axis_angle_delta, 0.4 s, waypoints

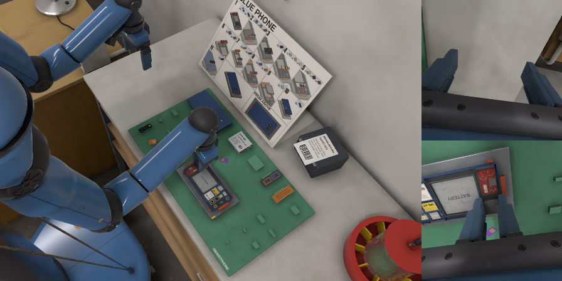R 472 -178 49, 0 0 -100, 7 100 0, 21. L 520 215 132, 1 0 -100, 0 100 0, 94. Base. Camera 125 -563 1069, 35 36 -86, 78 -63 6

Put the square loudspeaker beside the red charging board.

right position: 0.0 0.0 -0.4; rotation: -0.42 -0.88 0.23 0.2; gripper: 1.7
left position: 0.0 0.0 0.0
base: 0.0 0.0 0.0
